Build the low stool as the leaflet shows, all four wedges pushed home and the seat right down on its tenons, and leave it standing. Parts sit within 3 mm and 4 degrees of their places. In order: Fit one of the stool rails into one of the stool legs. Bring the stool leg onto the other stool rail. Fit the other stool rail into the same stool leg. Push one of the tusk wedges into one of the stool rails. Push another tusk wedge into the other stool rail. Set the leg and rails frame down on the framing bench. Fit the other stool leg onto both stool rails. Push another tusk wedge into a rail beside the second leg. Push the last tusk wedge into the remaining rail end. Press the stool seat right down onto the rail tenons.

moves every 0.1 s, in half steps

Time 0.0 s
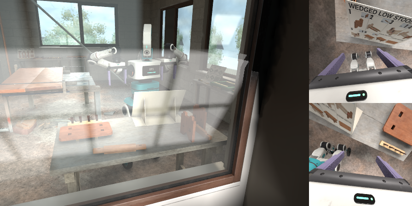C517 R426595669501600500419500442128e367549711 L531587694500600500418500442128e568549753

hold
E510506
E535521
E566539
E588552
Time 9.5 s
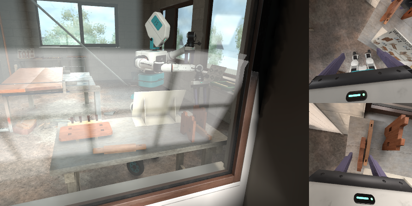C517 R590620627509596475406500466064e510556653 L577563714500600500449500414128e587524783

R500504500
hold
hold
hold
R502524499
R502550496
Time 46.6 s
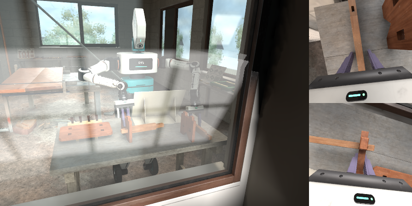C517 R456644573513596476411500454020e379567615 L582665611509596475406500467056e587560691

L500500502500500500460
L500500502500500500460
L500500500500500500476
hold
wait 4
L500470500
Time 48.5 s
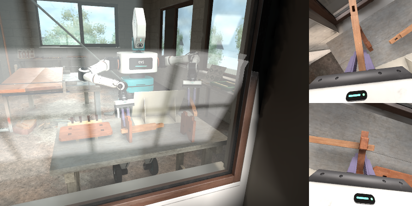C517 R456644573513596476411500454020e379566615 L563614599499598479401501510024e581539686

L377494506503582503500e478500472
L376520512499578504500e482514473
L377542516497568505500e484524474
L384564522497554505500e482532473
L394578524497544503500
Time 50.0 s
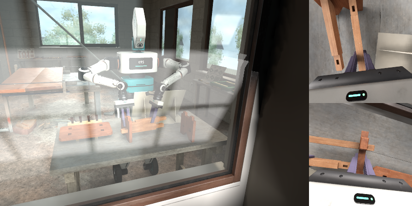C517 R456644573513596476411500454020e379566615 L496651609477597488454500589024e562559666

hold
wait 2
L495500497500502502500
L489500493
L485498492
L481498492
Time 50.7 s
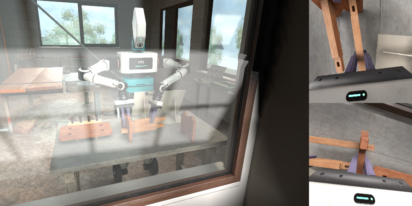C517 R456644573513596476411500454020e379566615 L494651607476596488455500589024e561560665

L476500488
L471498485
L461498481
L456498477e458502480
L459498480e461500483
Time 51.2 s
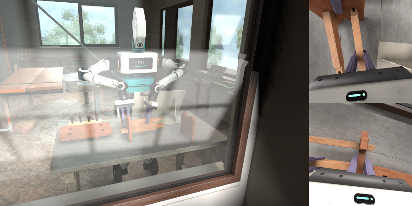C517 R456644573512596476411500454020e379566615 L485651603476596488455500589024e552562661

L467498482e466502486
L475498486
L482498490
hold
hold
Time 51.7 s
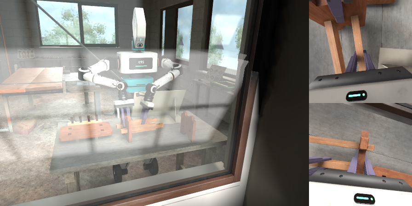C517 R456644573512596476411500454020e379566615 L480651600476596488455500589024e546562658

L496498499
hold
hold
R505498503500500498524
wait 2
R501500502
hold
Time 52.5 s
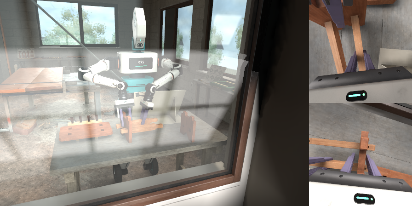C517 R456644573513596476411500454044e379566615 L479651600476596488455500589024e545562658

hold
R500486502
R497458505
R496426507
R494404509
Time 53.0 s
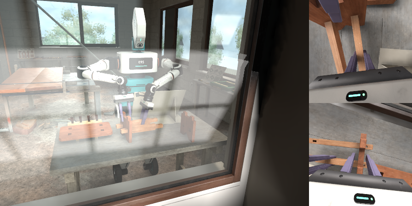C517 R456633574513596476411500454044e377563615 L479651600476596488455500589024e546562658

R480400524501490504500
R456412549503472507500
R428444569504454509500
R405486580505438512500
R397520580507428514500
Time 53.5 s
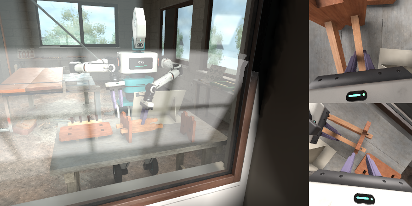C517 R438618590514598483436496423044e361556624 L479651600476596488455500589024e546562658

R398542576507426512500
R400554575508426510500
R398558575506426508500
R400558575505430505500
R402556577505434503500
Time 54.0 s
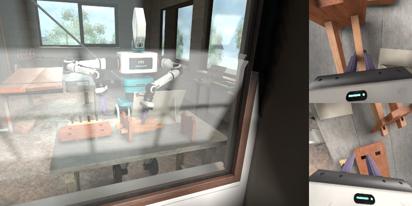C517 R411632610514599497499497400044e340556649 L479651600477596488455500589024e546562658

R405552580506440501500e455486604
R411546582504446499500e464486607
R425536573502460499500e478486593
R447524557502474500500
R467514537502486500500
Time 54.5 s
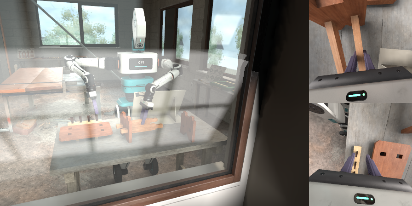C517 R392642629514599505536500407044e332551675 L479651600477596488454500589024e545562658

R481508520502494500500
R491504510
R497502505500498502500
R498500501
R498500500500500500500
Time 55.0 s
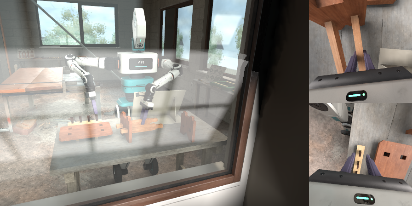C517 R390643631513599505538500408044e332550678 L479651600476596488455500589024e546563658

hold
hold
hold
R500518500500502500500
R500538502
R497546503500504500500
